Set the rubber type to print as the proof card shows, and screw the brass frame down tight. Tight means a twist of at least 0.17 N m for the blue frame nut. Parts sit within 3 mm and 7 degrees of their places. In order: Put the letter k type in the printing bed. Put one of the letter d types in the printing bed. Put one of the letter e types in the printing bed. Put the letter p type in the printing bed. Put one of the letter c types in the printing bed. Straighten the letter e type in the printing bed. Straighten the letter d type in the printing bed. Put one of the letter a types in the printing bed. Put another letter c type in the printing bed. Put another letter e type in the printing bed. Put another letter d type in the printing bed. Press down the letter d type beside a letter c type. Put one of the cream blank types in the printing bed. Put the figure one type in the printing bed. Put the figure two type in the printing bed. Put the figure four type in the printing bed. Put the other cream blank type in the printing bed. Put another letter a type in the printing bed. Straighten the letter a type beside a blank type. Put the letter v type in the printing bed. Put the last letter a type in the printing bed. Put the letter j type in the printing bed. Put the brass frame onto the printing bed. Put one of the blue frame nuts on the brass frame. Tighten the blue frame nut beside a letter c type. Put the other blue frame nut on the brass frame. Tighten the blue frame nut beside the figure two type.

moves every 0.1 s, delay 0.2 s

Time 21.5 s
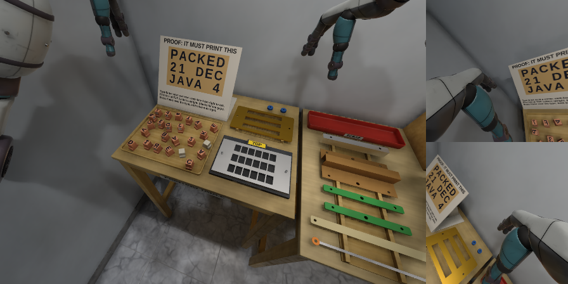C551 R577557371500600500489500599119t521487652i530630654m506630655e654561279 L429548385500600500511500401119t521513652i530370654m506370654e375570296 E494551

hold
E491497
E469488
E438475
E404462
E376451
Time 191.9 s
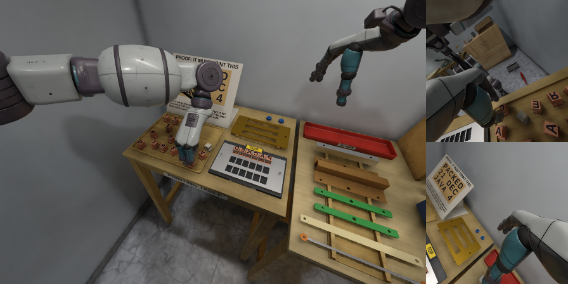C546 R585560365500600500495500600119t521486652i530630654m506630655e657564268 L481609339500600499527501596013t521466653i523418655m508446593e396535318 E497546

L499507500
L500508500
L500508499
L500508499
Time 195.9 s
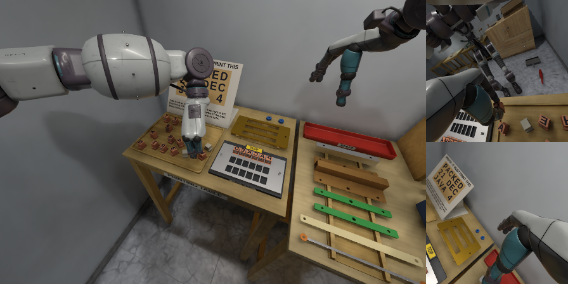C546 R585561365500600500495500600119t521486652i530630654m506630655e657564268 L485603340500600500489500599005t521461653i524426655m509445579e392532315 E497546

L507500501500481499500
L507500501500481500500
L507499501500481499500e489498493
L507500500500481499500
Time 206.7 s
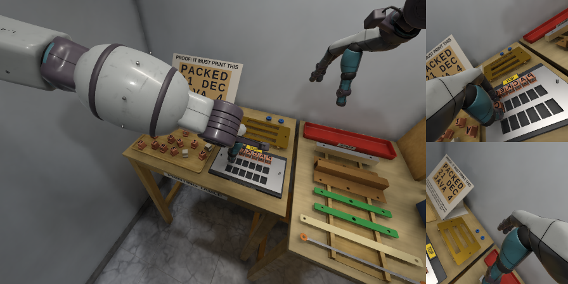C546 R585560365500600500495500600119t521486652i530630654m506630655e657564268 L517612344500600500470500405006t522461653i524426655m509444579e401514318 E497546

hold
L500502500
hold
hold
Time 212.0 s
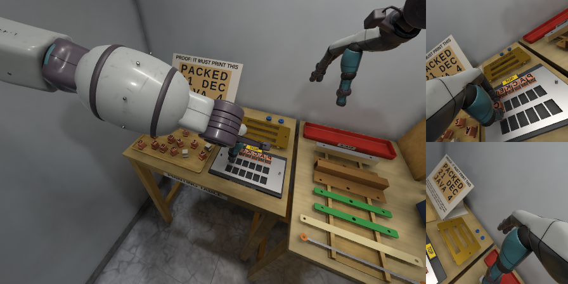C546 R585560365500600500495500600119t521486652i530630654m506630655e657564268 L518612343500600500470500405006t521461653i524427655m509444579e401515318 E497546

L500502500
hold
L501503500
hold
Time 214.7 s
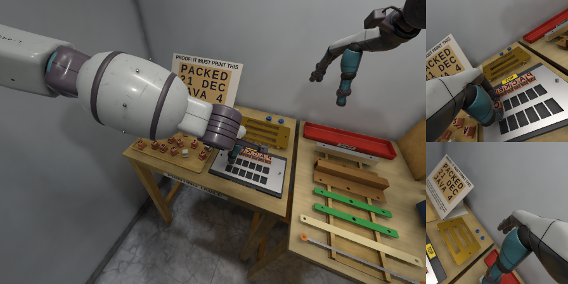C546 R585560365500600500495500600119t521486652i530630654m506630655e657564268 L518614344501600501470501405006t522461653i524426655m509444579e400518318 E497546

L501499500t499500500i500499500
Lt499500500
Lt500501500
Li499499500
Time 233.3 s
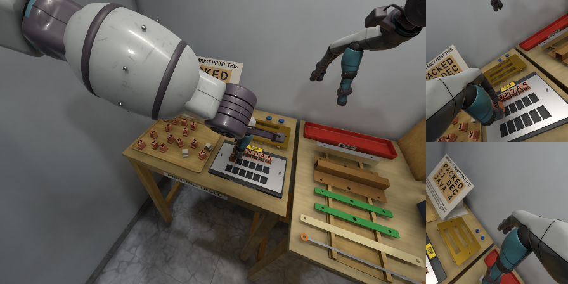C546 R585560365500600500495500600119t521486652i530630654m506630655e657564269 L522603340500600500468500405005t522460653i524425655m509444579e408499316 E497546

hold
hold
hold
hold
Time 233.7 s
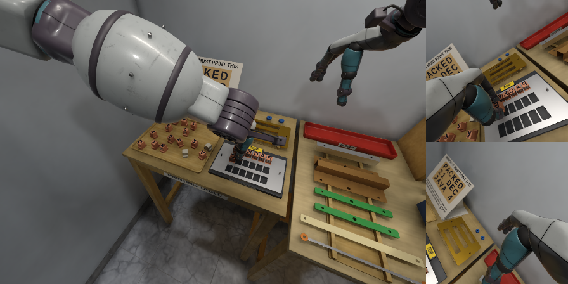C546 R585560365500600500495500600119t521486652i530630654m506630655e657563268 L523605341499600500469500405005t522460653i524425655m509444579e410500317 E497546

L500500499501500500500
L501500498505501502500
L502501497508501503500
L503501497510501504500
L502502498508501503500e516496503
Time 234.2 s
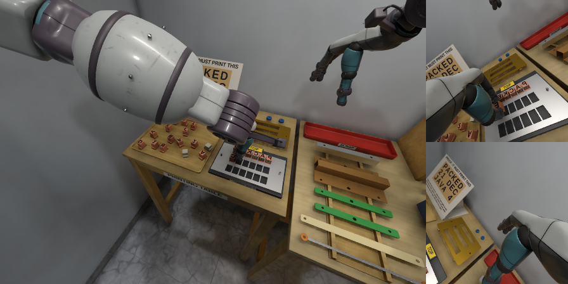C546 R585560365500600500495500600119t521486652i530630654m506630655e657563268 L523605340498600503468502405005t522460653i524425655m509444579e411500317 E497546

L501504499504500502500
L500505500
L499506500
L499506500
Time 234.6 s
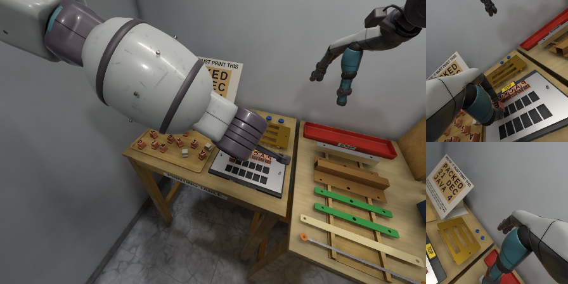C546 R585560365500600500495500600119t521486652i530630654m506630655e657563269 L523605340494599514467511406005t522460653i524425655m509444579e416499318 E497546

L500506500
L500506501
L500506501
L499505501
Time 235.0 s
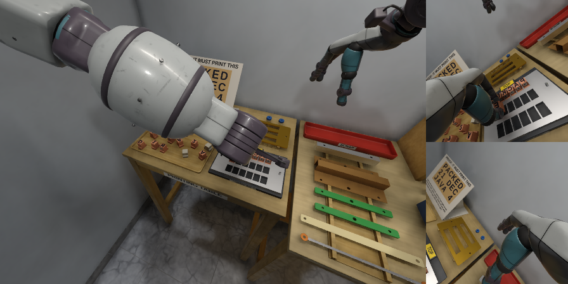C546 R585560365500600500495500600119t521486652i530630654m506630655e657563268 L523608340494599514467511406005t522460653i524425655m509444579e417501319 E497546

L499504500
L500503500
L500502499
L500502499
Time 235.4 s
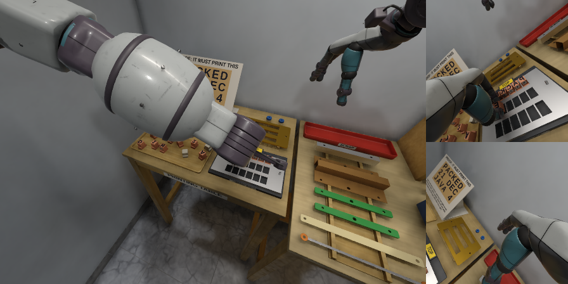C546 R585560365500600500495500600119t521486652i530630654m506630655e657563268 L523610340494599514467511406005t522460653i524425655m509444579e417503320 E497546

hold
L501501500
L501501499
L501502498
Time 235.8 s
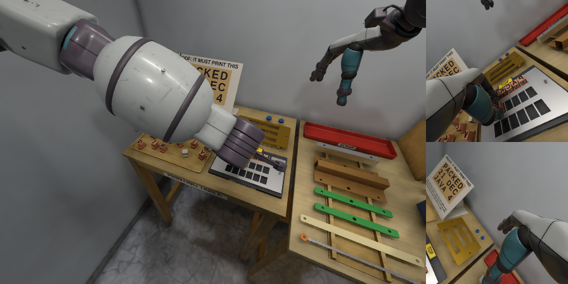C546 R585560365500600500495500600119t521486652i530630654m506630655e657563268 L523611340494599514467511406005t522460653i524425655m509444579e417503320 E497546

hold
L500502499499500499500
L500500499500500500500
hold
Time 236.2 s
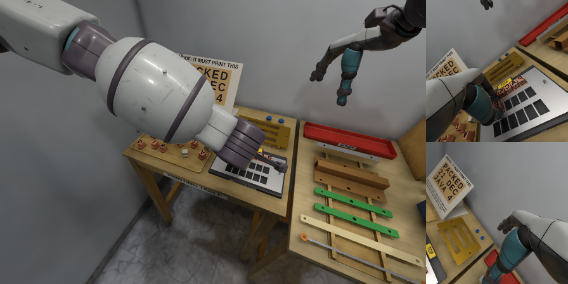C546 R585560365500600500495500600119t521486652i530630654m506630655e657563268 L523611340494599514467511406005t522460653i524425655m509444579e417504320 E497546

hold
hold
hold
hold
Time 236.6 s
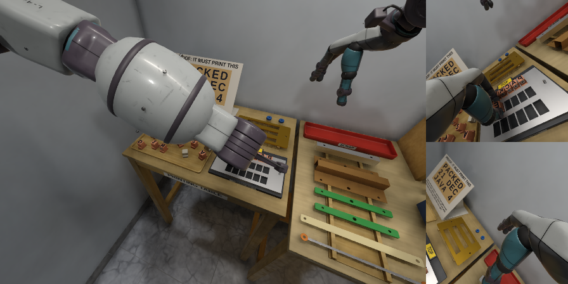C546 R585560365500600500495500600119t521486652i530630654m506630655e657563268 L523611340494599514467511406005t522460653i524425655m509444579e417504320 E497546

L500499500
L500498500500500499500
L499497501499500496500
L498497502497500493500
L497497502496500491500
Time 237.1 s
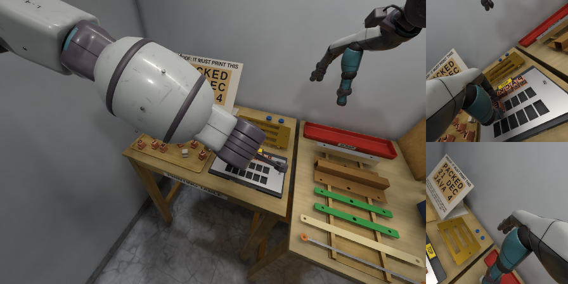C546 R585560365500600500495500600119t521486652i530630654m506630655e657563268 L523611340496599514467512406005t522460653i524425655m509444579e415504320 E497546

L497498502496500491500
L498499501498501494500
hold
L501500500500500499500
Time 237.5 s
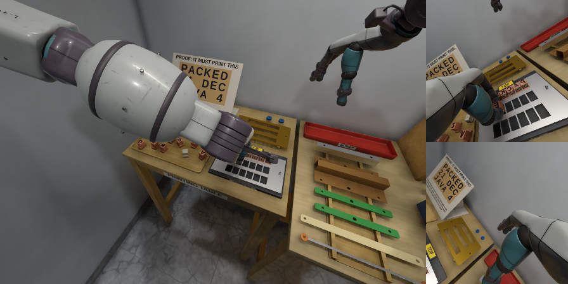C546 R585560365500600500495500600119t521486652i530630654m506630655e657563268 L523610340507599509469510406005t522460653i524425655m509444579e408508318 E497546

hold
L500500500
L499500500500499500500
L499501500
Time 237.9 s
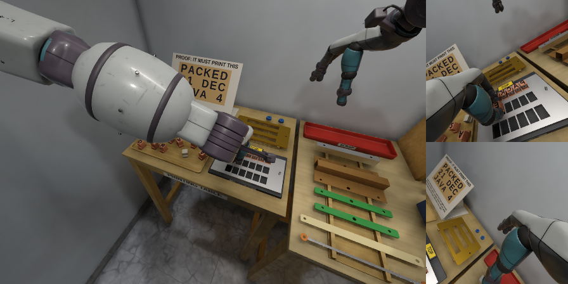C546 R585560365500600500495500600119t521486652i530630654m506630655e657563268 L523610340508599509468511406005t522460653i524425655m509444579e405509318 E497546

L500502500500499501500
L500502500
L500502500
L499502500e501499500
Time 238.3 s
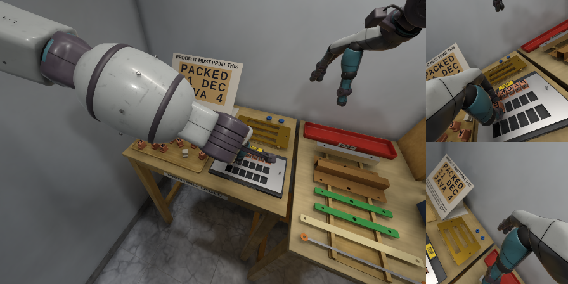C546 R585560365500600500495500600119t521486652i530630654m506630655e657563269 L523610340507599509470511405005t522460653i524425655m509444579e406509318 E497546

L499502500
hold
L500501499
hold
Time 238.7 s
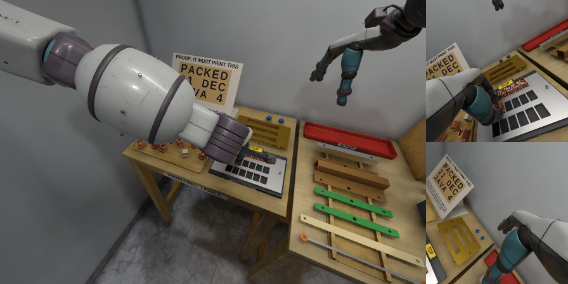C546 R585560365500600500495500600119t521486652i530630654m506630655e657563269 L523611340507599509470510405005t522460653i524425655m509444579e407509318 E497546

L500501499
L500502500499500500500
L500502500498500501500
L500502501
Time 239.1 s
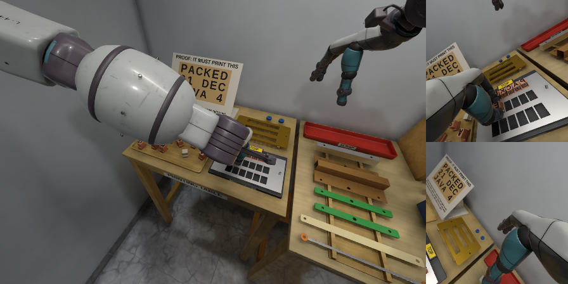C546 R585560365500600500495500600119t521486652i530630654m506630655e657563268 L523611340507599509470511405005t521460653i524425655m509444579e406509318 E497546

hold
L500501500
hold
hold
Lt501494498i501507498
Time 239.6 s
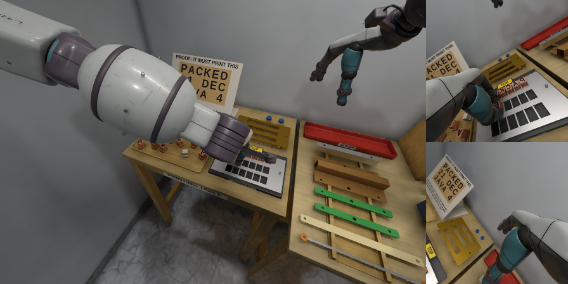C546 R585560365500600500495500600119t521486652i530630654m506630655e657563269 L523612340506600507470509405005t521460653i524425655m509444579e407509319 E497546

Lt500499500i500501500
Lt500501500i500499500
hold
Lt500501500i500499500
hold
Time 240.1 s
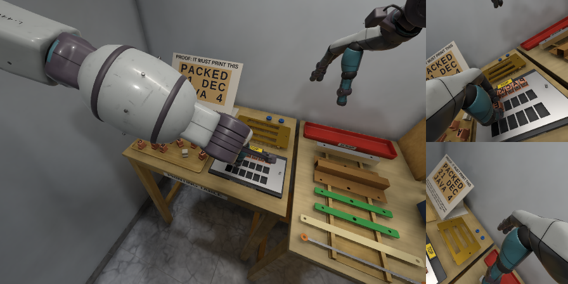C546 R585560365500600500495500600119t521486652i530630654m506630655e657563269 L523612340506600507470509405008t521462653i524423655m509444579e407509319 E497546

Lt500503500i499497500
hold
Lm500501502
Lt501500500m500502504
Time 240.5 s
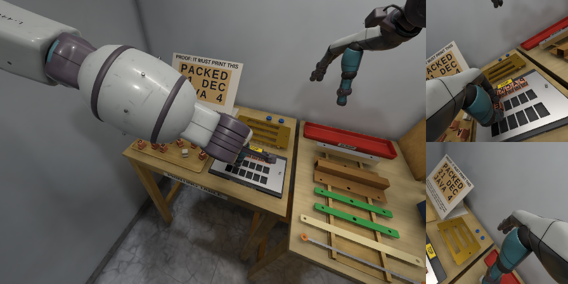C546 R585560365500600500495500600119t521486652i530630654m506630655e657563269 L523612340506600507470509405011t521464653i523421655m509444579e407509319 E497546

Lm500501504
Lm499500509
hold
hold
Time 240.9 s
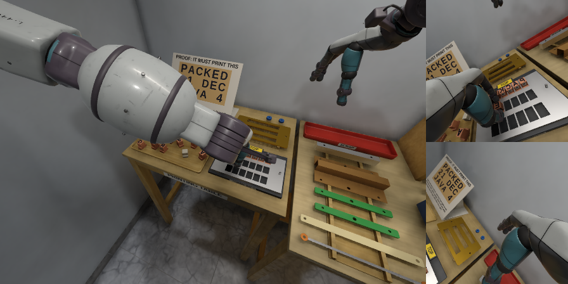C546 R585560365500600500495500600119t521486652i530630654m506630655e657563269 L523612340506600507470509405011t522464653i523420655m509446583e407509319 E497546

L500499500m500500503
L500498501m500500503
L500496501
L500494500499500500500m500500502
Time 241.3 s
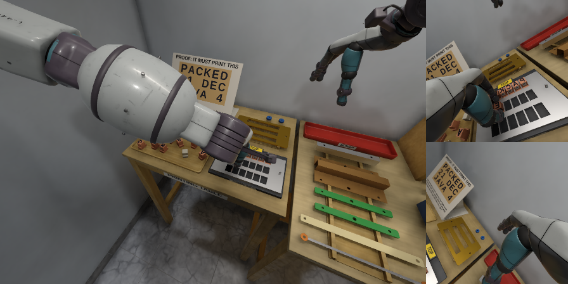C546 R585560365500600500495500600119t521486652i530630654m506630655e657563269 L523612340506600507470509405011t522464653i523420655m508446590e407509319 E497546

L500491499498500502500e503488498
L501489500498500503500
L501486501498501504500
L499485501497503504500t500501500i500499499e503480494
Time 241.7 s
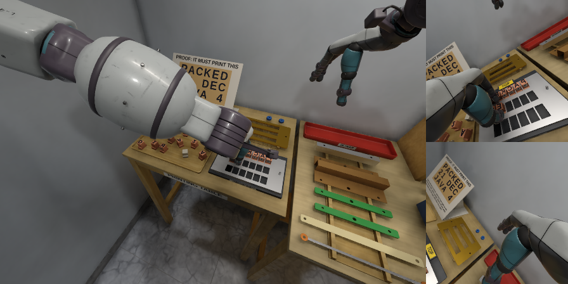C546 R585560365500600500495500600119t521486652i530630654m506630655e657564268 L523609340504600506469507405011t522464653i523420655m508446593e407507318 E497546

L495487502498506503500t500502500i500498499
L491493501498509503500
L487497502499512502500
L485498503499514501500t500501500e476495488
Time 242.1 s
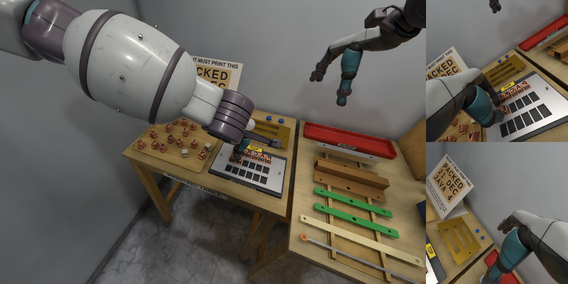C546 R585560365500600500495500600119t521486652i530630654m506630655e657564268 L521604341500600503463502407013t522465653i523419654m508446593e407500316 E497546

L483499504499517500500
L482500505499519500500e473495485
L480500505499519500500e472498484
L480500505500519500500e469507485
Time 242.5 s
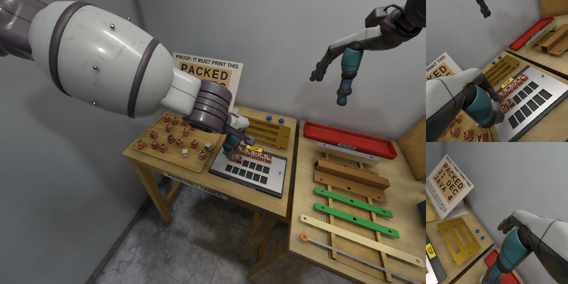C546 R585560365500600500495500600119t521486652i530630654m506630655e657564268 L515603342498600502443500418014t522466653i523418654m508446593e398497311 E497546

L480501504499519500500e469511486
L480500505499519500500e473511487
L480500505499519500500e476510488
L481500505499519500500e477514489
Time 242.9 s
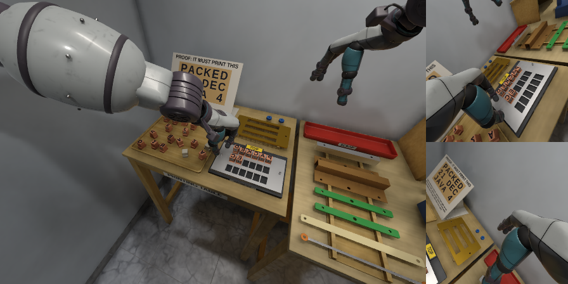C546 R585560365500600500495500600119t521486652i530630654m506630655e657563268 L507603344498600502423500437014t522466653i523418654m508446593e386499305 E497546

L481499504499519500500
L481500504499519500500
L482499506499519500500
L481500505499519500500
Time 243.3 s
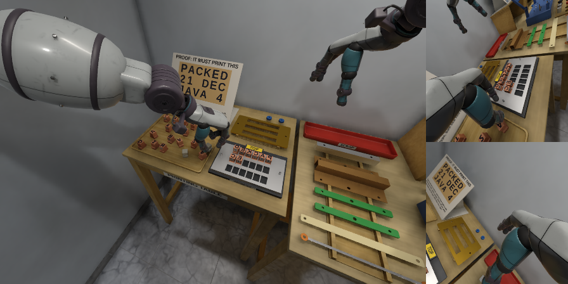C546 R585560365500600500495500600119t521486652i530630654m506630655e657563268 L498603345498600502408499461014t522466653i523418654m508446593e377504300 E497546

L480500505499519501500
L480500504499520501500
L481500504499520501500
L481500504499519501500e494520499
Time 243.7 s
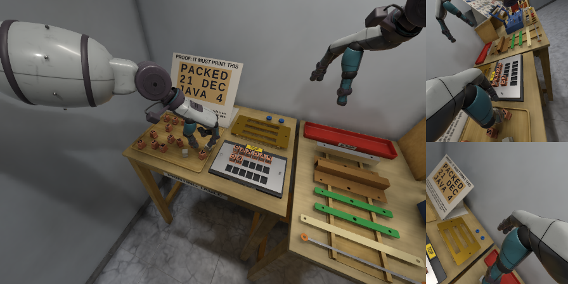C546 R585560365500600500495500600119t521486652i530630654m506630655e657563268 L489602348498600502400499492014t522466653i523418654m508446593e368517297 E497546

L481500504499519501500
L481500504499519501500e500512502
L481501505499519501500
L481500505499519501500
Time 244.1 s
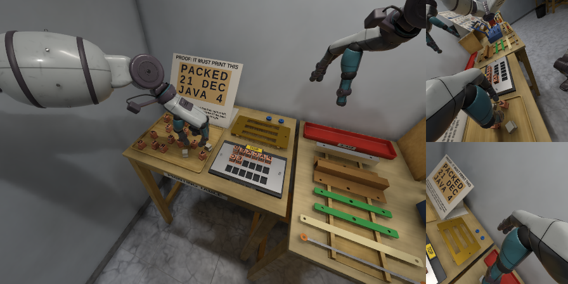C546 R585560365500600500495500600119t521486652i530630654m506630655e657564268 L482602349499600503401498516014t522466653i523418654m508446593e366523296 E497546

L481501504499520501500e505508506
Re500501501 L481501505499520502500
L481500505499519502500
L481498505500519502500
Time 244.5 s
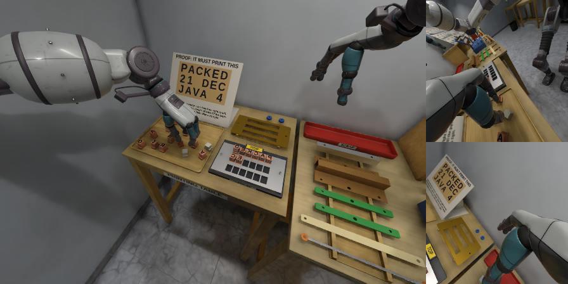C546 R585559365500600500495500600119t521486652i530630654m506630655e657563269 L473602351500600502412499547014t522466653i523418654m508446593e367527298 E497546

L480502503499519502500
L481500505499520502500
L481500505499520502500e509501508
L481500505500519502500
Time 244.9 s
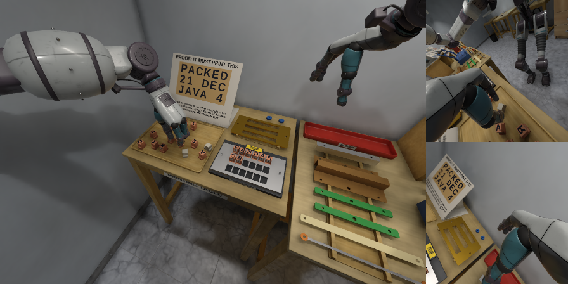C546 R585560365500600500495500600119t521486652i530630654m506630655e657563269 L466602353500600502425499567014t522466653i523418654m508446593e368529299 E497546

L481500505500519502500e509497507
L481500505499520502500
L481500505499519502500
L481501504500519503500e509491506
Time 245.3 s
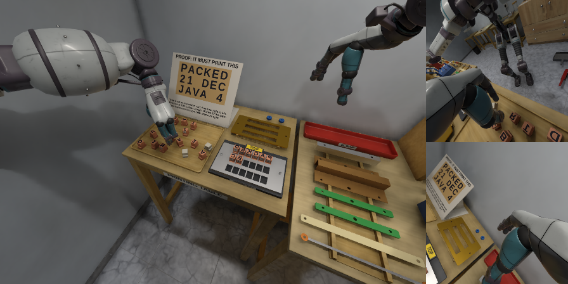C546 R585560365500600500495500600119t521486652i530630654m506630655e657564269 L458602355500600502447498585014t522466653i523418654m508446593e371530302 E497546

Re499502501 L480500505500519503500
L480499504500520502500e507492505
L480501503500520502500
L481498505500519502500
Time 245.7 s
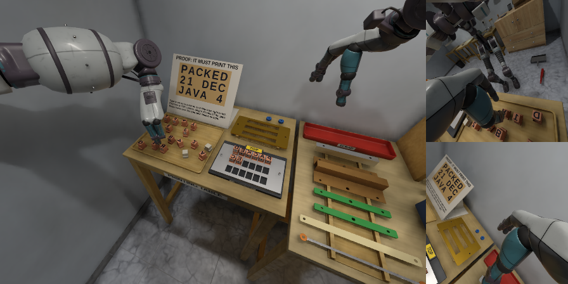C546 R585560365500600500495500600119t521486652i530630654m506630655e657563268 L449602357500600501473499596014t522466653i523418654m508446593e374528304 E497546

L481498505500519502500e505495503
L480499504500520502500
L480499504500520502500
L481501504500519503500e503489501
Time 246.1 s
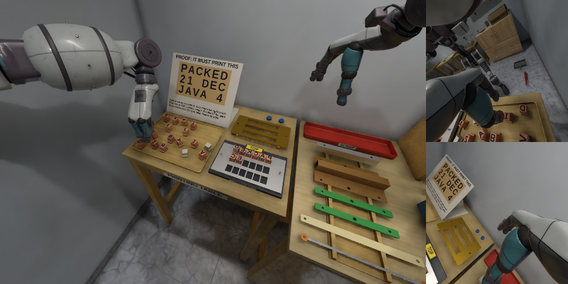C546 R585560365500600500495500600119t521486652i530630654m506630655e657564269 L441602359500600501501499600014t522466653i523418654m508446593e375527305 E497546

L482501506501518503500e505480501
L484501505501516502500
L487504504500514501500
L489511503500511502500e501501501
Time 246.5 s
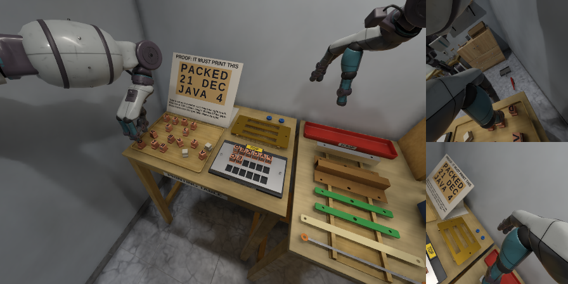C546 R585560365500600500495500600119t521486652i530630654m506630654e657564269 L433602361500600501528499596014t522466653i523418654m508446593e376523304 E497546

L493511503501507502500
L496509502501504501500
L498506501
L499504500
